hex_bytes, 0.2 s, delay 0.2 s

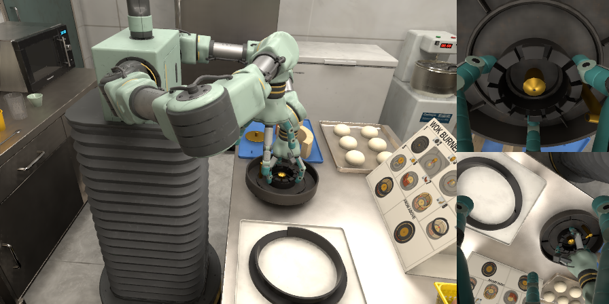R 104 408 665, 0 100 0, 8 0 100, 142, tips 0 -82 147, 71 41 147, -71 41 147. L 208 640 885, 0 100 0, -84 1 -54, 95, tips 0 58 147, 47 -26 147, -48 -26 147. Base. Camera 688, 2 53 85, 100 -3 0

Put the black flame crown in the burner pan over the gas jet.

8048017FE8008008000008008008008008008008008008008018018057FA7FE81C4DA80083B7FF85E7D980079D7D87FE800800800
